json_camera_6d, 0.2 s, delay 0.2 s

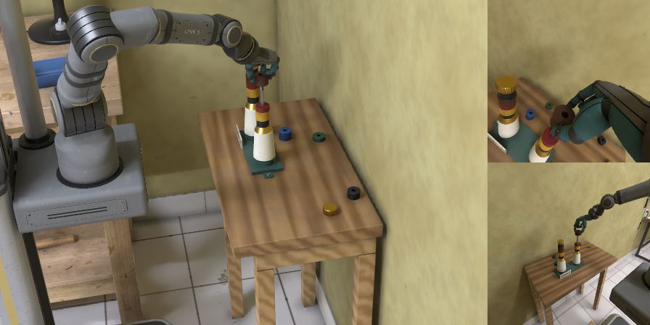R 42 -198 1888, -7 58 81, 96 -19 22, 17, tips 13 19 104, 14 59 105, 6 38 53. Base. Camera 1129, -5 -83 -55
{"arm": {"position": [0.042, -0.198, 1.888], "rotation": [-0.282, -0.795, 0.538, 0.957, -0.192, 0.218], "gripper": 0.017, "thumb": [0.013, 0.019, 0.104], "index": [0.014, 0.059, 0.105], "middle": [0.006, 0.038, 0.053]}, "base": [0.000, 0.000, 0.000]}

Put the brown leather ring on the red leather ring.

{"arm": {"position": [0.042, -0.188, 1.895], "rotation": [-0.282, -0.795, 0.538, 0.957, -0.193, 0.217], "gripper": 0.002, "thumb": [0.015, 0.033, 0.101], "index": [0.015, 0.045, 0.101], "middle": [0.006, 0.038, 0.053]}, "base": [0.000, 0.000, 0.000]}
